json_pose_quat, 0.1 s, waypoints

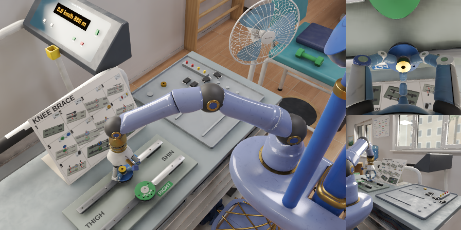R 488 437 53, 0 0 -100, 60 80 0, 33, tips 0 -25 132, 21 12 133, -21 12 132. Base. Camera -133 888 1138, 44 -53 -72, -76 -65 1
{"arm": {"position": [0.488, 0.437, 0.053], "rotation": [0.000, -0.314, -0.949, -0.001], "gripper": 0.033, "thumb": [0.000, -0.025, 0.132], "index": [0.021, 0.012, 0.133], "middle": [-0.021, 0.012, 0.132]}, "base": [0.000, 0.000, 0.000]}

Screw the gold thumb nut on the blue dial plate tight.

{"arm": {"position": [0.487, 0.437, 0.053], "rotation": [0.000, -0.319, -0.948, -0.001], "gripper": 0.027, "thumb": [0.000, -0.020, 0.132], "index": [0.017, 0.010, 0.133], "middle": [-0.017, 0.010, 0.132]}}
